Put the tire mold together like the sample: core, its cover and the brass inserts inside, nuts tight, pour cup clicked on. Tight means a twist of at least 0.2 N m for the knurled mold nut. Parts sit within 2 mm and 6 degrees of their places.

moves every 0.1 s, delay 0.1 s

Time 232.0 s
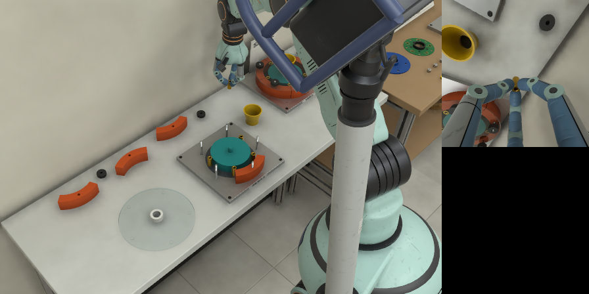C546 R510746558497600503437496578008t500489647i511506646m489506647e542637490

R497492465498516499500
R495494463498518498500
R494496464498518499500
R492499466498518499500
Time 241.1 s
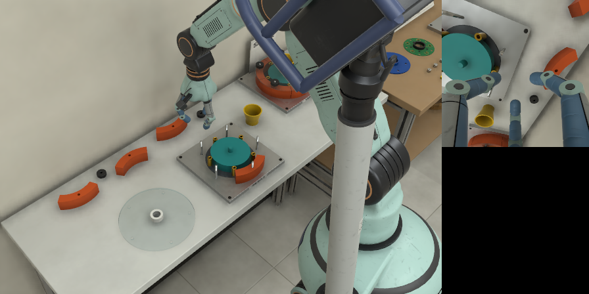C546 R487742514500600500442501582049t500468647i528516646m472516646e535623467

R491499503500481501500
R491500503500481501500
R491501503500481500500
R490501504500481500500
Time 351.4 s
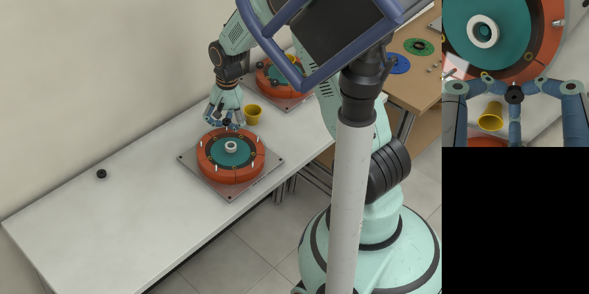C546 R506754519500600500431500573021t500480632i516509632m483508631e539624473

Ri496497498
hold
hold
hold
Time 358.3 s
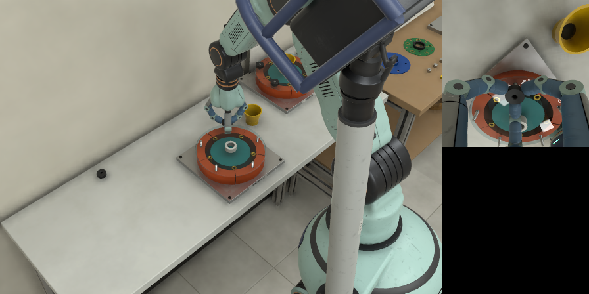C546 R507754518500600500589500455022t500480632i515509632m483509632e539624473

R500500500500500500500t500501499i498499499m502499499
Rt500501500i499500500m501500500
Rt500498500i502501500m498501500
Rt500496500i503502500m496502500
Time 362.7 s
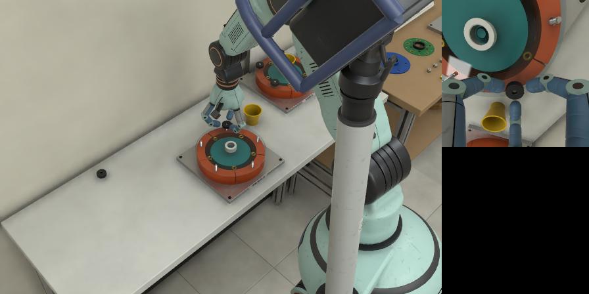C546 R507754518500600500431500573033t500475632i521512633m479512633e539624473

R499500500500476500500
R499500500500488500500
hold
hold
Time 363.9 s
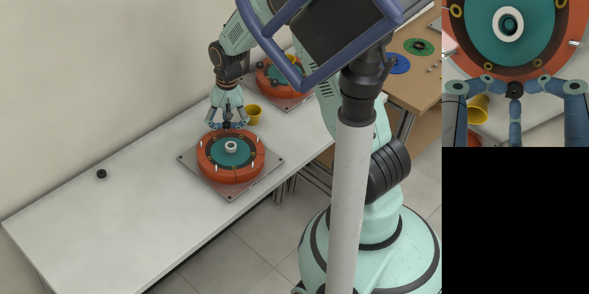C546 R506754518500600500411500545025t500479632i518510633m482510633e539624473

R500500500t500498500i496498500m505498500
Ri496498500m505498500
Rt500501500i499499499m502499499
Rt500504499i496498497m504498497
Rt500504498m505498496
hold
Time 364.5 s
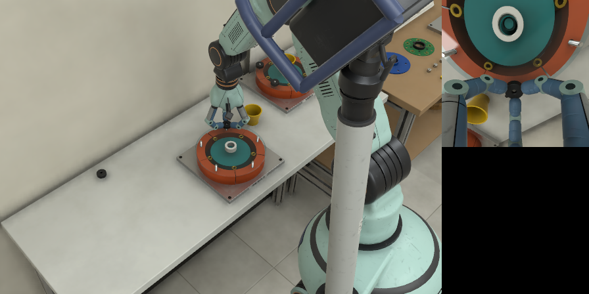C546 R506754518500600500411500545021t500480632i516509632m485508633e539624473

Rm504498497
hold
hold
hold
Rt500501500i498499499m503498499
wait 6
Ri497499498m503498498
hold
Rt500502499i497498498
hold
hold
R500500499500508500500m504498497
R500500500500523500500
R500500500500535500500i496498498
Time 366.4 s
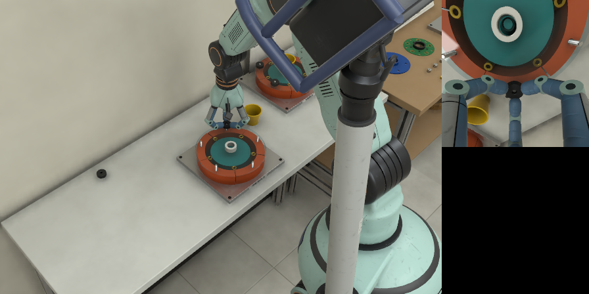C546 R506754518500600500413500549020t500480632i515508632m485509633e539624473

R500500500500539500500
R500500500500540500500i496499498
R500501500500540500500
R500501499500540500500
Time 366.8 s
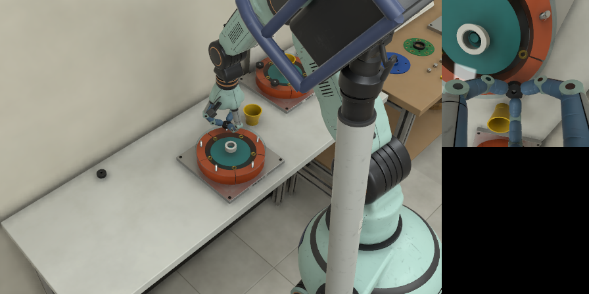C546 R507754519500600500452500588020t500480632i515508632m485509632e539624473

R500500500500539500500
R500500500500539500500t500502499m504497498
R500500500500539500500
R500500500500540500500
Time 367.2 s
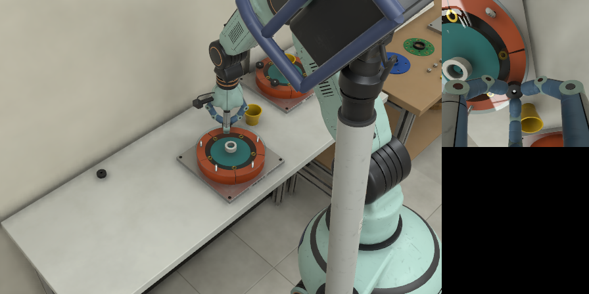C546 R507754519500600500510500600020t500480632i515509632m485509632e539624473

R500500499500540500500
R500500499500539500500
R500500499500540500500
R500500500500540500500m504496497
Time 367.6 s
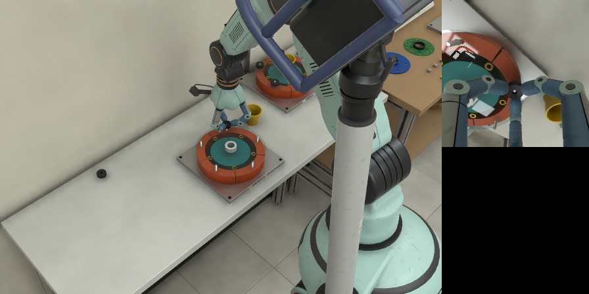C546 R507754518500600500564500577020t500481632i515509632m485509633e539624473

R500500500500540500500
R500500500500540499500
R500500500500540499500
R499501499501539500500
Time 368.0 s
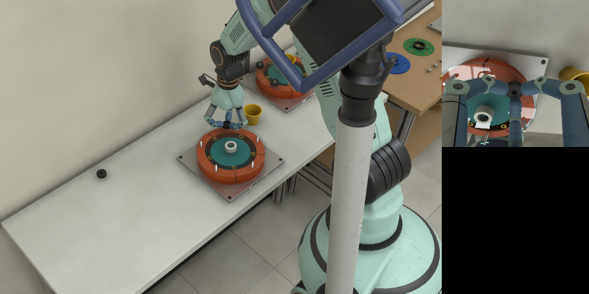C546 R507754518500600500596500527020t500480632i515509632m485509632e539624473

R499501499501539500500
R500500499500539500500
R500500500500532500500
R500500500500517500500i496499498
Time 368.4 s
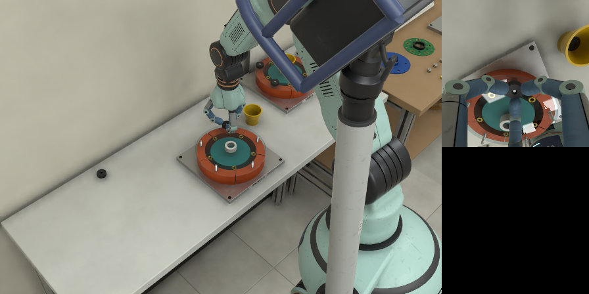C546 R507754518500600500595500468020t500480632i515508632m485508632e539624473

hold
hold
Ri497499498m503498498
Rt500501499i499500499m501499499
Rt500499500i501500500m499500500
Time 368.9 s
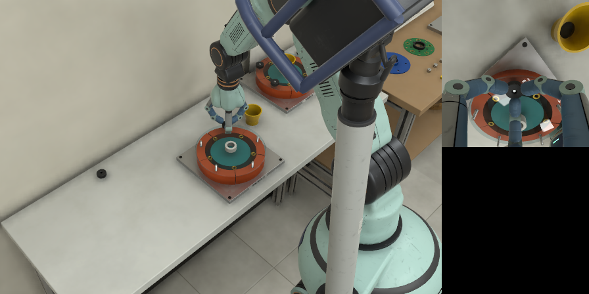C546 R507754518500600500589500455020t500480632i515509632m485508632e539624473

Rt500497500i503502500m497502500
Rt500494500i505503500m495503500
Rt500496500i505503500m494504500
Rt500498501i504502501
hold
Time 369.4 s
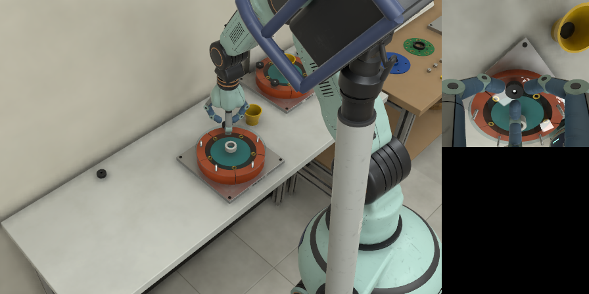C546 R507754518500600500589500455031t500475632i520511632m480511632e539624473

hold
Ri501501500
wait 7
R500500500500495500500
R500500500500482500500
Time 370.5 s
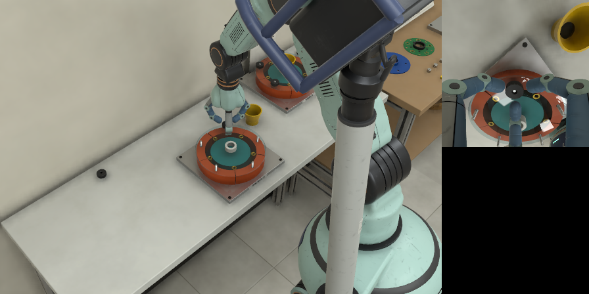C546 R507754518500600500590500455034t500475633i522513632m478513632e539624473

R499500500500473500500
R499500500500470500500
R500500500500469500500
R500500500500469500500
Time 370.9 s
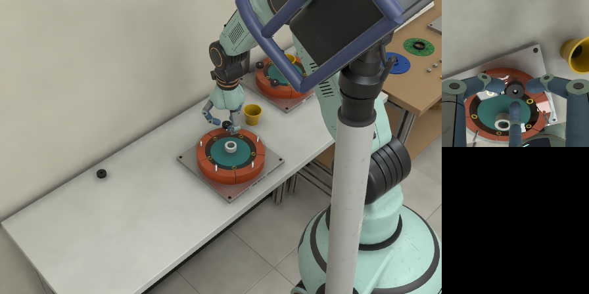C546 R507754518500600500600500494034t500475633i522513632m478513632e539624473

R500500501500469500500
R500500501500469500500
R500500500500470500500
R500500500500469500500
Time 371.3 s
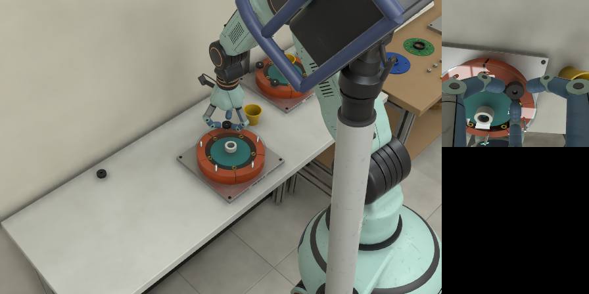C546 R507754518500600500592500539034t500475633i522513632m478513632e539624473

R500500500500469500500
R500500500500469500500
R499500500500470500500
R499500500499470500500
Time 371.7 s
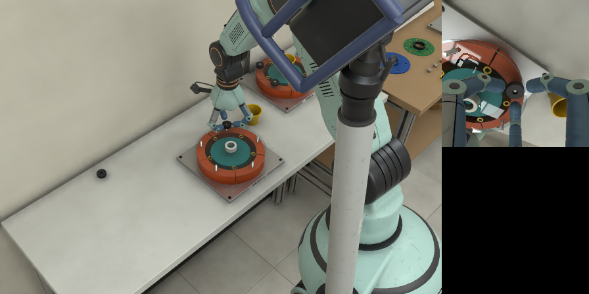C546 R507754518500600500565500576034t500475633i522513632m478513632e539624473

R500500500499469500500
R500500500500469500500
R500500500500470500500
R500500500500470500500
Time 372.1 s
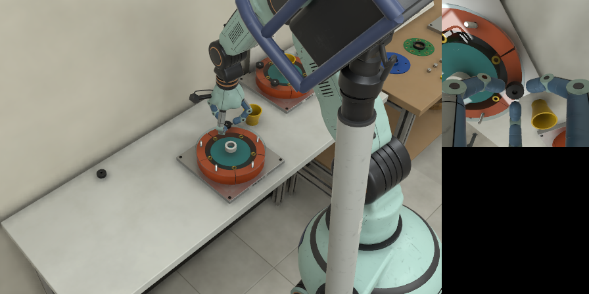C546 R507753518500600500523500597034t500475633i522513632m478513632e539624473

R500500500500469500500
R500500500500469500500
R500500500500469500500
R501500500500470500500
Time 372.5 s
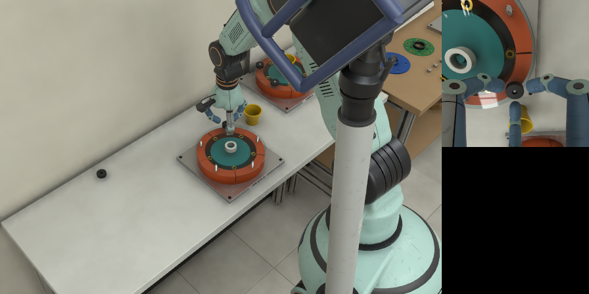C546 R507753518500600500477500597034t500475633i522513632m478513632e539624473

R501500500500470500500
R500500500500469500500
R500500500500469500500
R500500500500469500500
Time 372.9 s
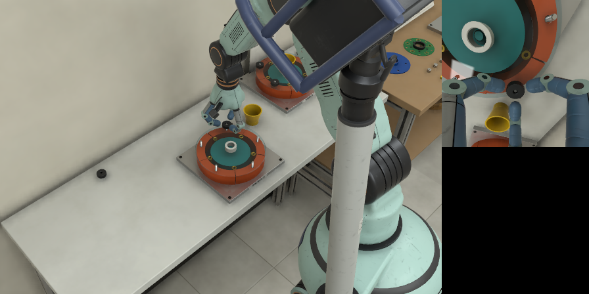C546 R507753518500600500436500577034t500475633i522513632m478513632e539624473

R500500500500469500500
R500500500500475500500
R499500500500487500500
hold
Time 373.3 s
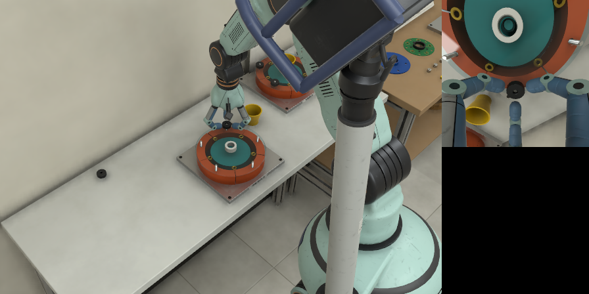C546 R507753518500600500411500546034t500475633i522513632m478513632e539624473

hold
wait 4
Rt500505500i496498500m504498500
hold
Rt500505500i496498500m504498500
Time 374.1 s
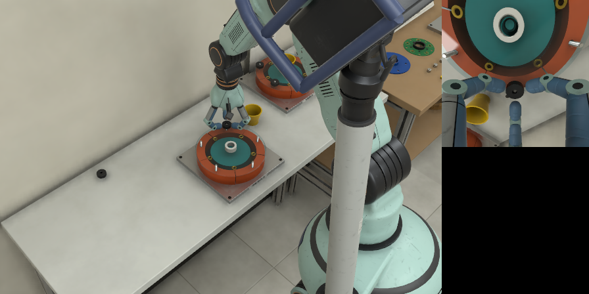C546 R507753518500600500411500545032t500476633i521512632m479512632e539624473

Rt500503500i496497500m504498500
Rt500503500i496497500m504497500
Rt500498500i496497500m504497500
Ri500500501m504497500
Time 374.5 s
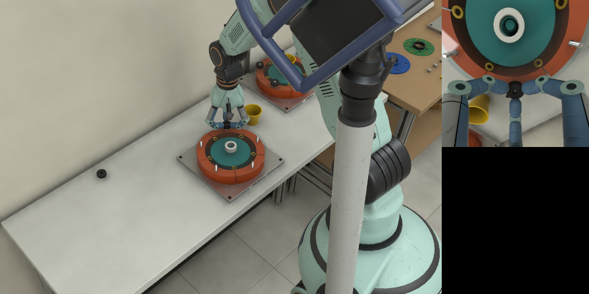C546 R507753518500600500411500545021t500481633i516509633m484509633e539624473

Rt500501499i498499499m502499499
R501501499t500505498i495498497m504498497
R501501499
hold
R500500500
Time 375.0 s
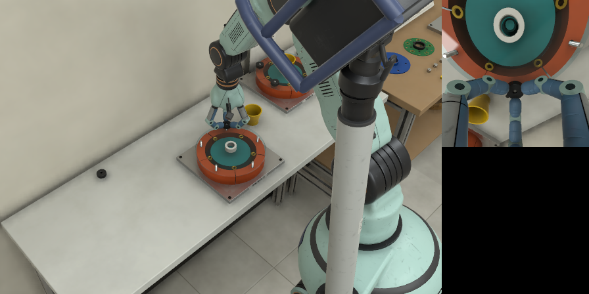C546 R507753518500600500411500545020t500482632i515509633m485509633e539624473

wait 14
R500500500500506500500
R500500500500519500500
R500500500500529500500
R500501500500526500500
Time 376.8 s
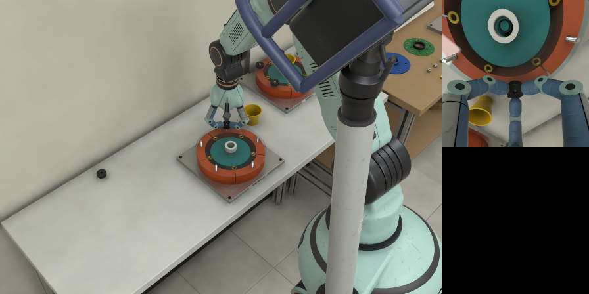C546 R507753518500600500417500556020t500482632i515509633m485509633e539624473

R500501500500514500500
hold
hold
Rt500502499i497498498m503498498
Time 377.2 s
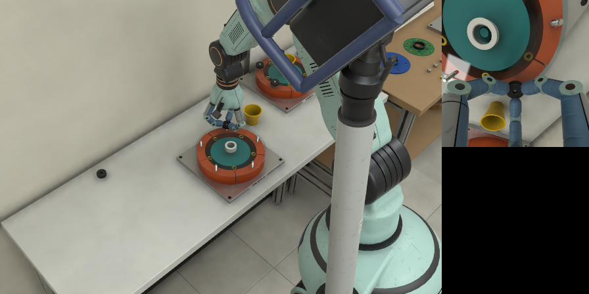C546 R507753518500600500433500575020t500482632i515509632m485509632e539624473

Rt500501499i499499499m501499499
Rt500499500i501500500m499500500
Rt500497500i503502500m497502500
R500500500t500494500i505503500m495503500
Rt500494500i506504500m494503500
Ri504502500m496502500
hold
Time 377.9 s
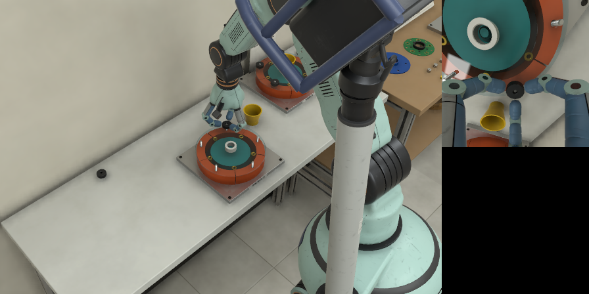C546 R507753518500600500433500575030t500476632i519511632m480511632e539624473

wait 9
R500501500
R499502500
R500503500
R500503500
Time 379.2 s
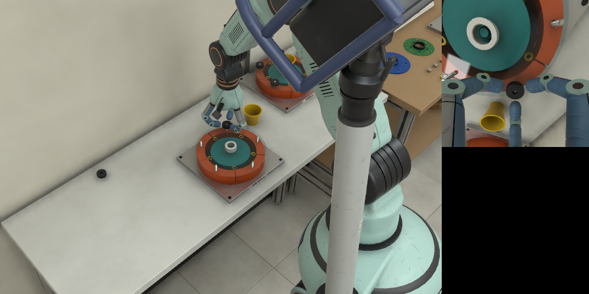C546 R507754518500600500433500574034t500475632i521512632m478512632e539624473

R500503499
R500503499
R501503500
hold
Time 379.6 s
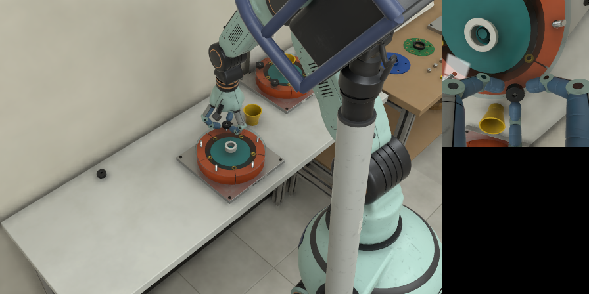C546 R507755518500600500433500574034t500475632i521512632m478512632e539625474

hold
R500500500
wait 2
Rt500506500i496498500m504498500
hold
Ri496498500m504498500
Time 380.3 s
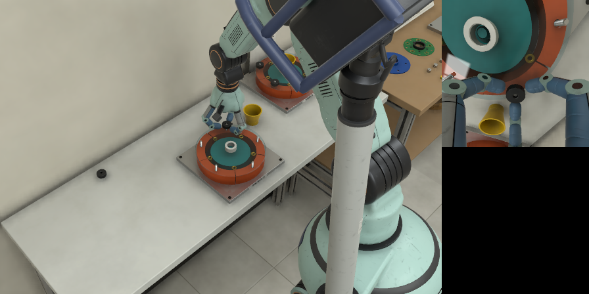C546 R507755518500600500433500574030t500478632i520512632m480512632e539625474

Rt500503500i496498500m504498500
Ri496497500m504498500
Rt500498500i500499500m500499500
Rt500500499i498498498m502498498
Rt500502498i495497496m505497496
Rt500505497i493496495m507496495
Rt500504498
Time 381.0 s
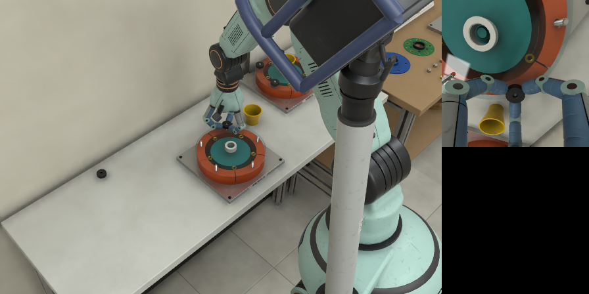C546 R507756518500600500433500574022t500481632i516509632m484509632e539625474

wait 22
R500500500500504500500
R500500500500510500500
R500499500500514500500
R500499500500515500500
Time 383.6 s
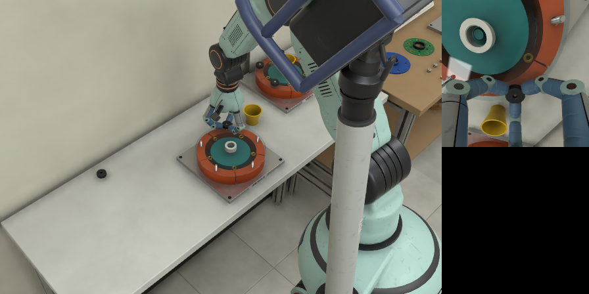C546 R507756518500600500439500579021t500481631i516509632m484509631e538625474

R500500500500515500500
R500500500500516500500
R500499500500516500500
R500499500500515500500
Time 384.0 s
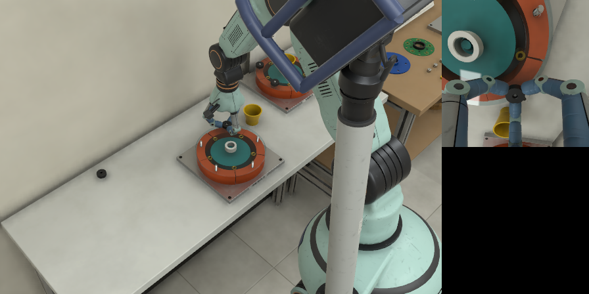C546 R507756518500600500458500591021t500481631i516508632m484509631e538625474

R500500500500515500500
R500500500500515500500
R500499500500516500500
R500499500500516500500
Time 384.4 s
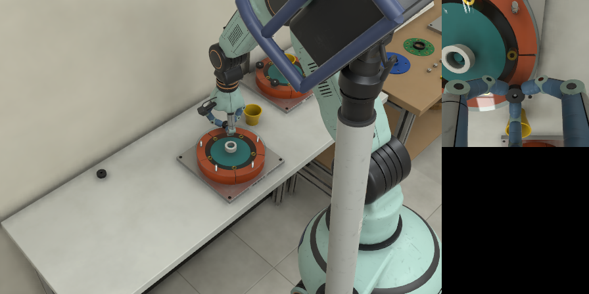C546 R507756518500600499480501598021t500481631i516508632m484509631e538625474

R500500500500515500500
R500500500501515500500
R500499500501515500500
R500499499500515500500
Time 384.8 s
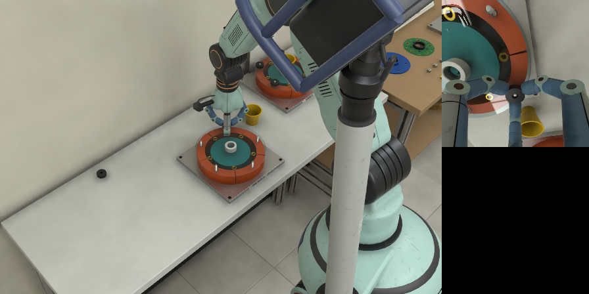C546 R507756518500600500504500600021t500481631i516508631m484509631e538625474

R500500500500515500500
R500500500500516500500
R500499500500512500500
hold
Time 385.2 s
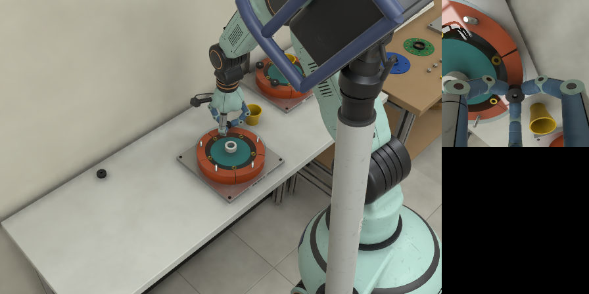C546 R507756518500600500526500596021t500481631i516508631m484509631e538625474

R500500500500501500500
hold
hold
R500499500500509500500
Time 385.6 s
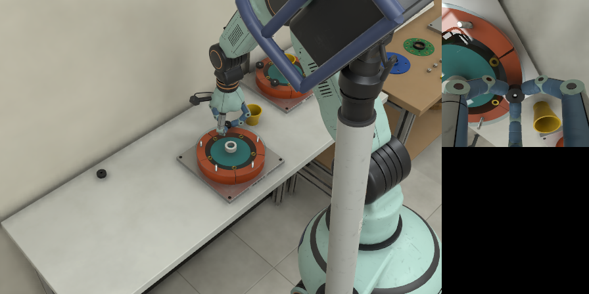C546 R507756518500600500531500595021t500481631i516508631m484509631e538625474

R500499500500524500500i493498497m505496497
R500500500500535500500
R500500500500538500500
R500500500500539500500
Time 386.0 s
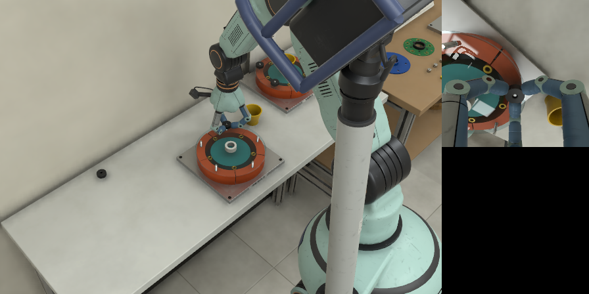C546 R507756518500600500559500581021t500481631i516509632m484509632e538625474

R500500499500538500500
R500500499500538500500
R500500500500539500500
R501500500500539499500
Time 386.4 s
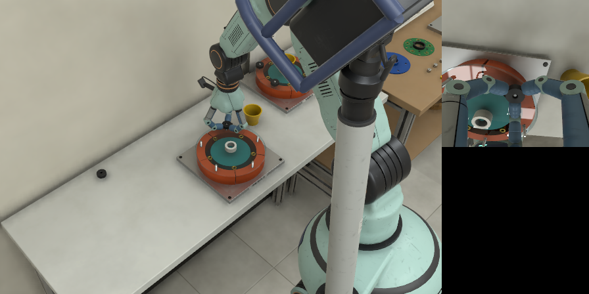C546 R507756518500600500596500529021t500481631i516509632m484509632e539625474

R500500500500539499500
R500500500500538500500
R500500500500538500500
R500500500500530500500
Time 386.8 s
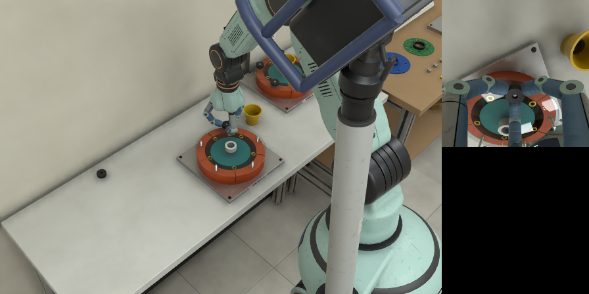C546 R507756518500600500596500472021t500481631i515509632m484508632e538625474

R500500500500515500500
hold
hold
R500500500500500500500i496498498m505498498
Rt500501499i499499499m502499499
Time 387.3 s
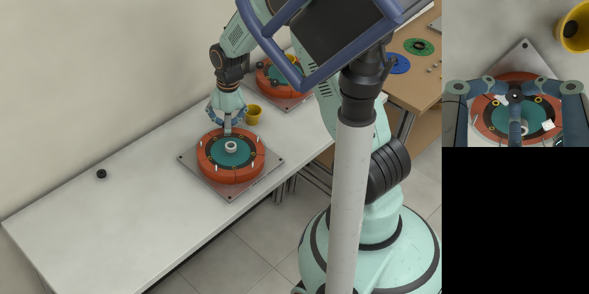C546 R507756518500600500588500452021t500481631i515509632m484509632e539625474

Rt500499500i501501500m499500500
Rt500497500i503502500m497501500
Rt500496500i503502500m496502500
hold
Ri503502500
Rm499501500
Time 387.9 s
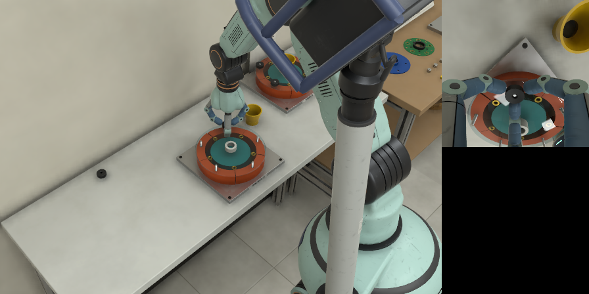C546 R507756518500600499588500452029t500477631i519511632m480510632e539625474

Rt500499501m499501500
hold
Ri501500501
Rm500501500
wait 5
R500500500500493500500
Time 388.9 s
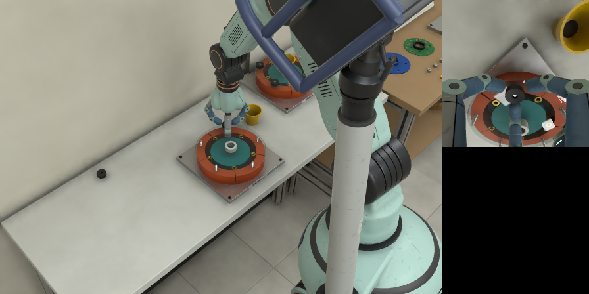C546 R507756518500600499588500452033t500475632i522512633m479512632e539625474

R500500500500481500500
R500500500500472500500
R500500500500469500500
R500500500500469500500
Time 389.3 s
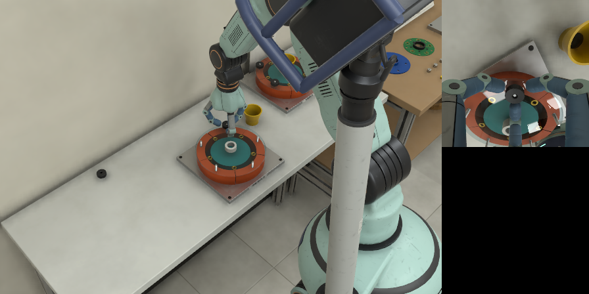C546 R507756518500600500597500475033t500475632i522512633m479512632e538625474

R500500500500469500500
R499500500500469500500
R499500500500469500500
R500500500500470500500
